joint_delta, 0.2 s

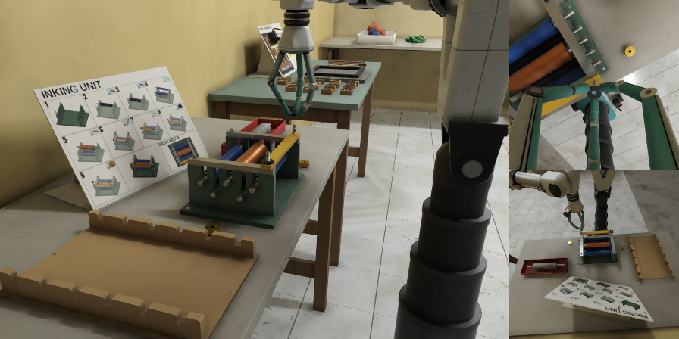R joints 91 65 -88 126 -90 91 35, 363 -213 191, 0 0 -100, -90 -44 0, 18, tips 0 -15 199, 13 8 199, -14 8 199. Torso joints 370. Camera 179 836 457, 24 -90 -37, -97 -26 0

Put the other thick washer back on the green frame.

R491503496500490493497484t500504499i493498498m508495497
